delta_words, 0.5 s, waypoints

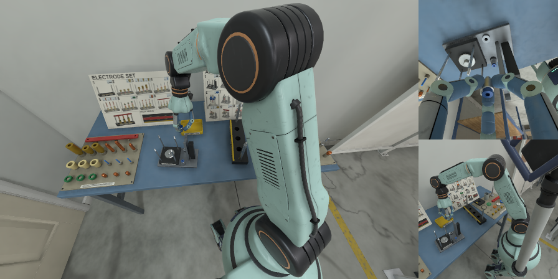R -121 469 398, -8 96 -28, 66 -16 -74, 11, tips 0 -15 146, 12 6 146, -11 6 146. Base. Head -24 54. Camera 1520, 0 81 58, 100 0 0

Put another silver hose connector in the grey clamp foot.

R left 5 down 95 near 5 tipaway 0 close 11t500509496i491493494m507494496
